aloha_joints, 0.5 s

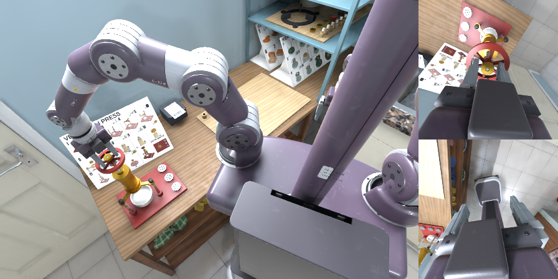R joints -24 21 22 111 0 25 24, 370 -50 311, 0 0 -100, 0 -100 0, 94. L joints 111 24 29 78 1 49 144, -93 600 362, 1 -1 -100, -97 25 -1, 41. Torso joints 902. Base. Camera -276 54 948, 50 35 -79, 43 -90 -12
[1.932, 0.419, 0.506, 1.362, 0.010, 0.864, 2.519, 0.44, -0.417, 0.373, 0.382, 1.945, 0.000, 0.443, 0.417, 1.00, 0.902, 0.000, 0.000, 0.000]

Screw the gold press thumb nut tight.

[1.933, 0.420, 0.505, 1.361, 0.014, 0.865, 2.559, 0.16, -0.417, 0.373, 0.382, 1.945, 0.000, 0.443, 0.417, 1.00, 0.902, 0.000, 0.000, 0.000]
